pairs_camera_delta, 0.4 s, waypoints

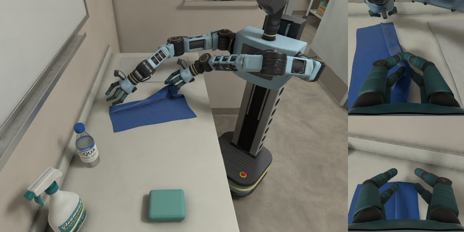R -305 -87 1127, -78 60 21, -29 -63 72, 33, tips 19 -25 131, 19 25 131, -19 25 131, -19 -25 131. L -24 -165 1193, -83 41 38, 2 -66 75, 0, tips 19 2 131, 19 -8 132, -19 -8 133, -19 6 133. Camera 1657, 1 -75 -66

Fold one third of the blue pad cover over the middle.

R: position x=+0 y=+0 z=+0 grip=+1 thumb thumb_x=+0 thumb_y=+0 thumb_z=+0 index index_x=+0 index_y=+0 index_z=+0 middle middle_x=+0 middle_y=+0 middle_z=-1 ring ring_x=+0 ring_y=+0 ring_z=-1 | L: position x=+5 y=-16 z=+12 rotation rx=+0.1 ry=+0.0 rz=+0.1 grip=+1 thumb thumb_x=+0 thumb_y=-24 thumb_z=-15 index index_x=+0 index_y=+37 index_z=-26 middle middle_x=+0 middle_y=+37 middle_z=-26 ring ring_x=+0 ring_y=-36 ring_z=-26
